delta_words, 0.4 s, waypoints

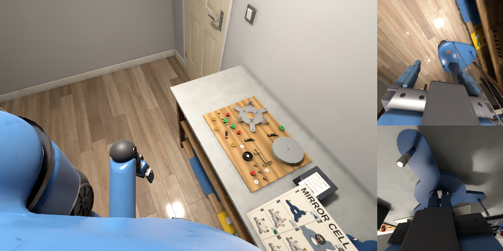R 712 831 -43, -28 96 -7, 26 0 -97, 11. L -203 725 240, 0 100 0, 95 0 -31, 94. Base. Camera 881, 0 83 56, 100 0 0

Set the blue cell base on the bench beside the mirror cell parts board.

R right 32 up 62 away 3 tipaway 0 open 15 L left 2 down 1 tipaway 0 B500500500
